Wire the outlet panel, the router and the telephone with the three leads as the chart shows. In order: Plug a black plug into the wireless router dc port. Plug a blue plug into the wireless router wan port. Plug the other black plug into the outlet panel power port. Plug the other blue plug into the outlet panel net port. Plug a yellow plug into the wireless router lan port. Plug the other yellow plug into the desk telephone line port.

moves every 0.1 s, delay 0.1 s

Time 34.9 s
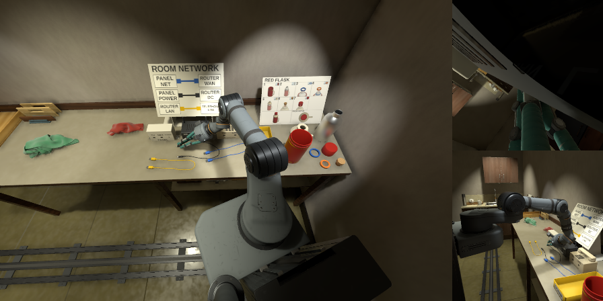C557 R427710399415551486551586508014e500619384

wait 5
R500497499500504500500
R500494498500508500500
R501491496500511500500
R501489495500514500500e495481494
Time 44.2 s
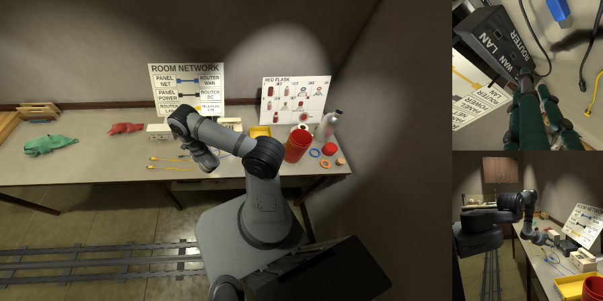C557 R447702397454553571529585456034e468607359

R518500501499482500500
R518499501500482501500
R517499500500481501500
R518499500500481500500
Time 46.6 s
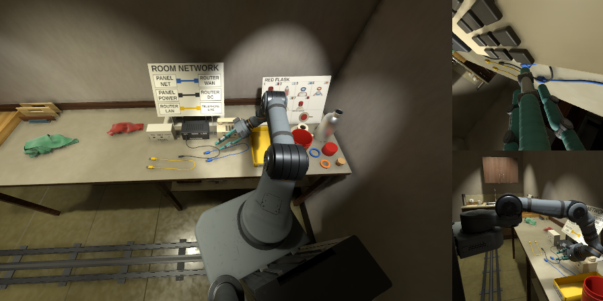C557 R484707397420555474552584517034e543616386

R467506491500500500503
R465510490500499499500
R476514493500499500496
R486515495
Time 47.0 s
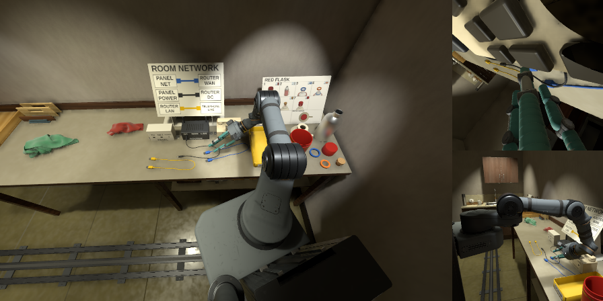C557 R473710394421555473552583517037e533618386

R493514498
R496511499
R498508500501500499490
R499505500
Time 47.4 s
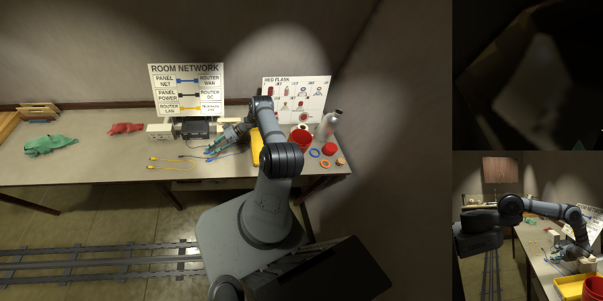C557 R469716393421554473552584517032e531623386

R500503500500500500470
hold
R500501501
R500502500
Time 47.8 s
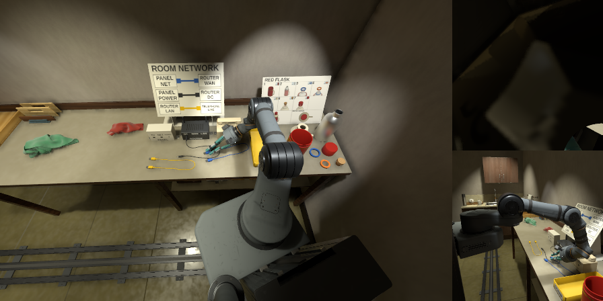C557 R469717393421555473552584518018e531624386

hold
hold
R500500500
R500496500
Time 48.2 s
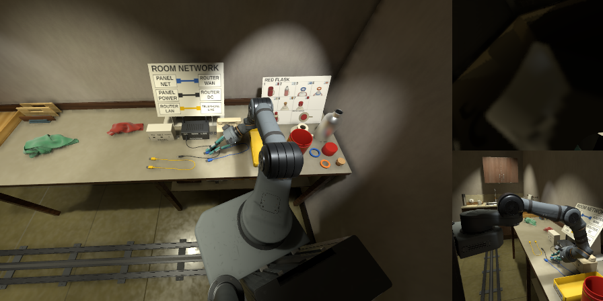C557 R469717393421554473552584517018e531624386

R500491500
R500486500
R500483499
R500485500
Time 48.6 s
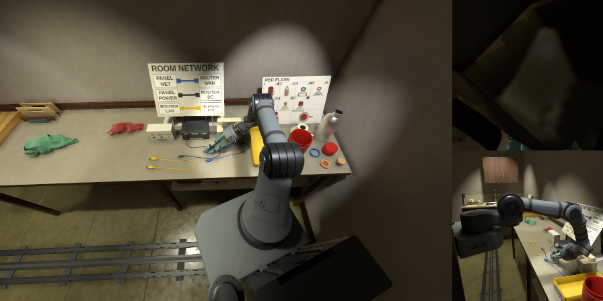C557 R469711393421555473552583518018e531618386

R500490500
hold
R500499500
hold
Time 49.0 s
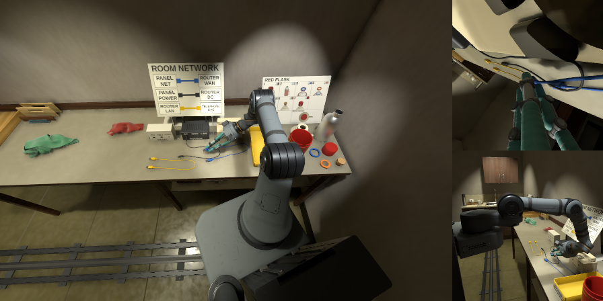C557 R469709393421555473552584518018e531615387

hold
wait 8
R498498500500504500500
R496495501500507500500
R494493501500510500500
